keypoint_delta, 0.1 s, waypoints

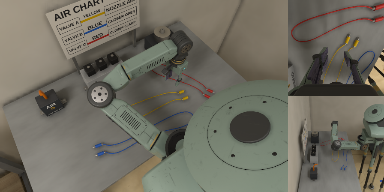R 147 820 569, 0 100 0, 69 0 -72, 48. Base. Camera 1779, 1 87 50, 100 -1 0

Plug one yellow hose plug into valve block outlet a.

R523508489522501496477501506 B500500500
